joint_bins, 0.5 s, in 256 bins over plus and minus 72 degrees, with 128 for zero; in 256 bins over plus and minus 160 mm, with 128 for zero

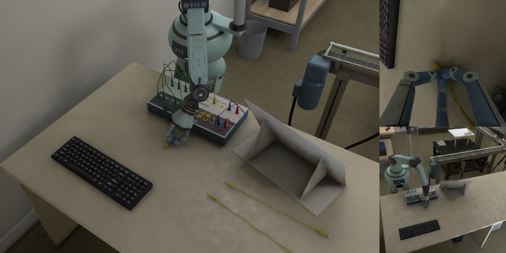R joints -34 63 95 -100 31 -33, 534 241 13, 55 -19 -81, -77 26 -58, 1, tips 0 -10 142, 7 2 142, -7 2 142. Torso joints 313. Base. Camera 1338 881 1147, -58 -39 -71, -56 83 0

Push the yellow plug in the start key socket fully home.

128 129 127 128 128 128 2 128 126 129 118 122 119 139 122 118 128 128 128 128
